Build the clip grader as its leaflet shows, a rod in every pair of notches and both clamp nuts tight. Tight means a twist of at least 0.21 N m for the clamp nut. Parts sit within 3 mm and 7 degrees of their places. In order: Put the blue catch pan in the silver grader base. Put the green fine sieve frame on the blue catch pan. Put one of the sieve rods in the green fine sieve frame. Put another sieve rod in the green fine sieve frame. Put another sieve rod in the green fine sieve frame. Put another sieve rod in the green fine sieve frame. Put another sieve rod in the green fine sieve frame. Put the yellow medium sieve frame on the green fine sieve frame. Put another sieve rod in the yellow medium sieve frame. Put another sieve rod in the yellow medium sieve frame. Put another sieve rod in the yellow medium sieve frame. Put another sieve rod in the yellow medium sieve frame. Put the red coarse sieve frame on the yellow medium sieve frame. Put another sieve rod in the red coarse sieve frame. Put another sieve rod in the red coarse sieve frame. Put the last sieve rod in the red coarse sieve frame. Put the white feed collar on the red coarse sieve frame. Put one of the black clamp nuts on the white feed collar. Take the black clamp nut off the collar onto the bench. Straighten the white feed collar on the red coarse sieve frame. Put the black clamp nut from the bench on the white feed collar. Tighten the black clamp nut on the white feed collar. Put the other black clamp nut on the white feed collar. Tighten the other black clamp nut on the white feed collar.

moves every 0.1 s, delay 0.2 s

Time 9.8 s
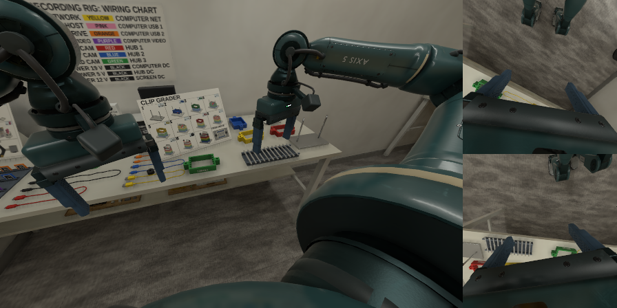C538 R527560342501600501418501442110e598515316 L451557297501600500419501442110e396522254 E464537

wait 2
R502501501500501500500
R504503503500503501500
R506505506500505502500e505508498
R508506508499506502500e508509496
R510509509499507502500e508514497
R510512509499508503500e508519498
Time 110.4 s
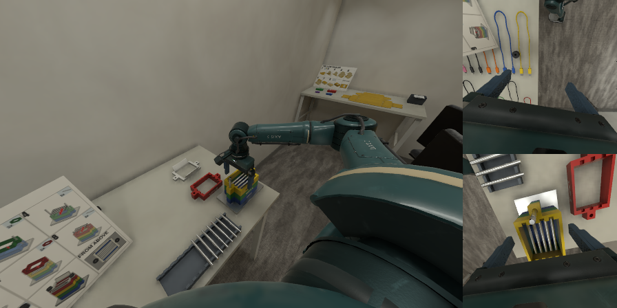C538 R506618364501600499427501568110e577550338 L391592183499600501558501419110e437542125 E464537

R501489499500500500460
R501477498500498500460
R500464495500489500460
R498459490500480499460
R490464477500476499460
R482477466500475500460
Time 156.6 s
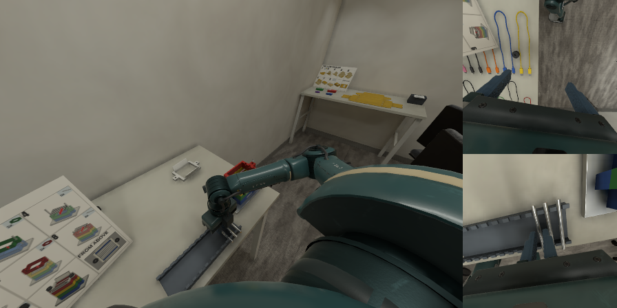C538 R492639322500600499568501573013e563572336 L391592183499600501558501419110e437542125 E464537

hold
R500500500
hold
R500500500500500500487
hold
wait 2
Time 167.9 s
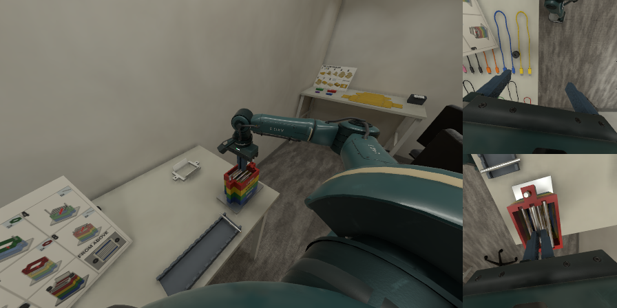C538 R511608370505600503427501568007e578553336 L391592183499600501558501419110e437542125 E464537

R501506500
R499504499
R499503498499500501500
R500503499498500502500
R500503500497500503500e503496499
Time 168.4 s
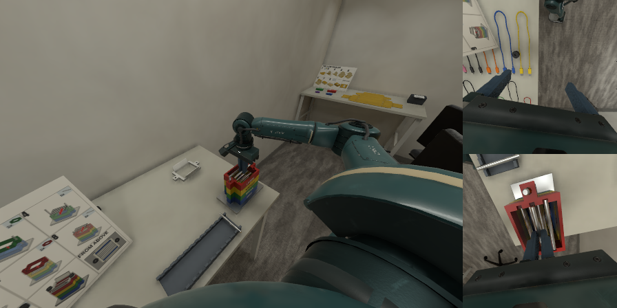C538 R512611371505600503427501569007e579553336 L391592183499600501558501419110e437542125 E464537

R500505500
R500507500
hold
hold
R500505500499500500514
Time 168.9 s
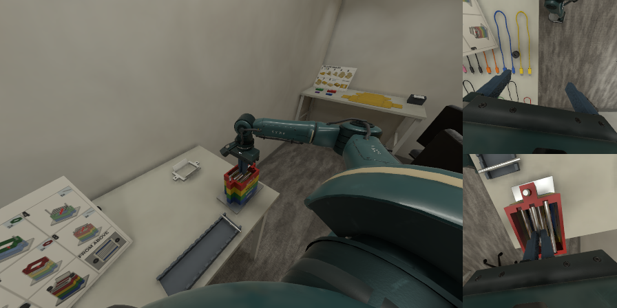C538 R512613371502600500427501569007e579553336 L391592183499600501558501419110e437542125 E464537

R500505500499500500507
hold
hold
R500494500
R500484500500502500500
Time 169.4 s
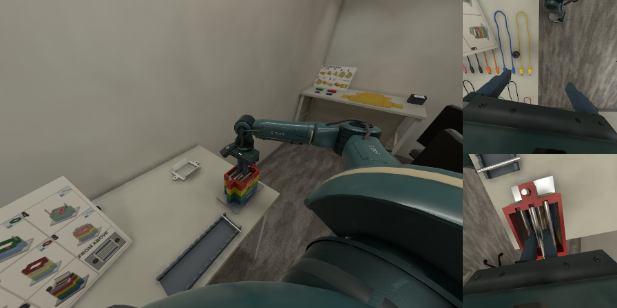C538 R512614370502600499427502568014e579553336 L391592183499600501558501419110e437542125 E464537

R500475492500510500500
R499470478500522500500
R496474465500530500500
R494485456500533500500
R492499452500534500500
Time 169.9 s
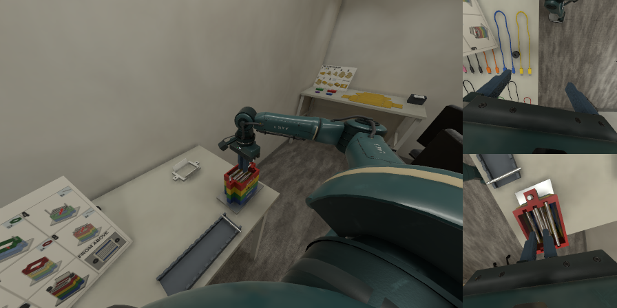C538 R512603364501600499444501583014e582550335 L391592183499600501558501419110e437542125 E464537

R490512453499534500500
R488523458499534500500
R486531463500535500500
R486537471500534500500
R486542479499534500500
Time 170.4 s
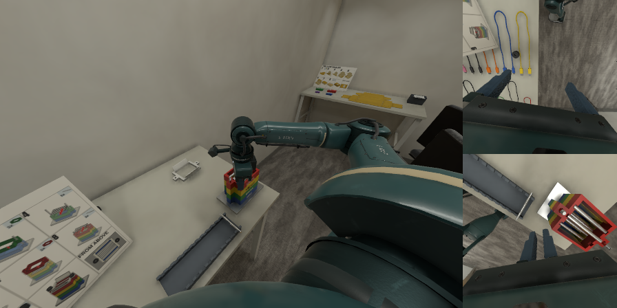C538 R507607340501600499505501600014e580554335 L391592183499600501558501419110e437542125 E464537

R488544487500533501500
R491543493500531501500e489518500
R494536497500524500500
R497524500500515500500
R499514500500507500500
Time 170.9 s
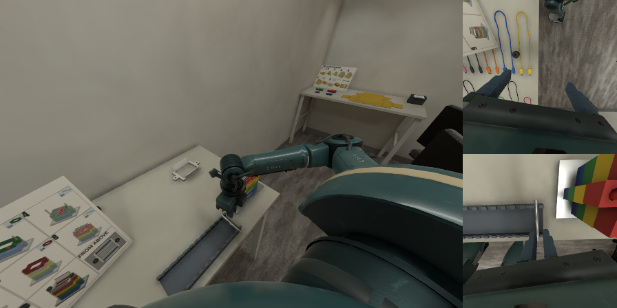C538 R501631330500600499563501577014e573564336 L391592183499600501558501419110e437542125 E464537

R500506500
hold
hold
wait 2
R500500500500501500500
hold
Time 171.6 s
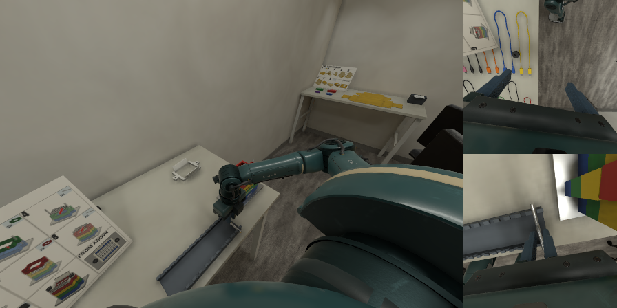C538 R501635330500600499568501573014e572566336 L391592183499600501558501419110e437542125 E464537

hold
R499506500
R497511500500500501500
R498512499
R499510499
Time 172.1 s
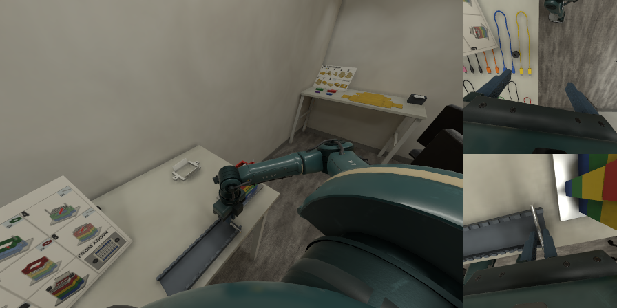C538 R500638330499600499569502573014e572567335 L391592183499600501558501419110e437542125 E464537

R499506499
hold
hold
hold
R500500501500500500486
hold
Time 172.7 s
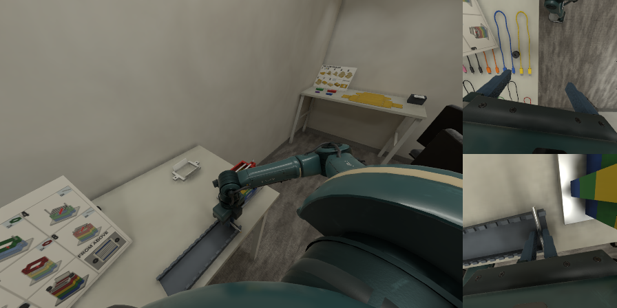C538 R500640330499600499569502573014e571568335 L391592183499600501558501419110e437542125 E464537

hold
hold
R500494500
R501484500500501500500
R503472498500509500500
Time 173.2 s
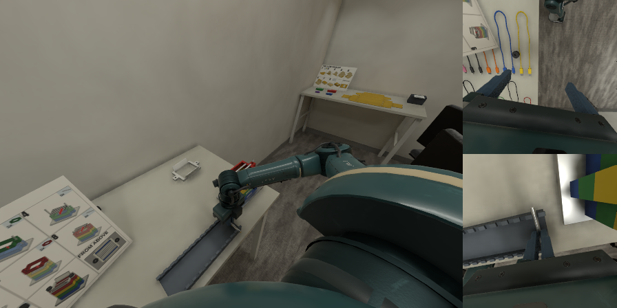C538 R500639330499600499568502573007e571568335 L391592183499600501558501419110e437542125 E464537

R505461495500521499500
R508453496499529499500
R509450498499533499500
R510450505499534499500
R511454515498534499500
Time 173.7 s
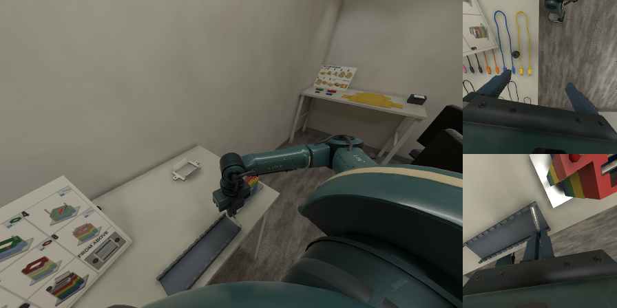C538 R503618328499600499592502540007e576561336 L391592183499600501558501419110e437542125 E464537

R513463528498534500500e513480497
R513476539498533500500e513484496
R513488546499533500500e510490496
R514498548499534500500
R515505546499533500500
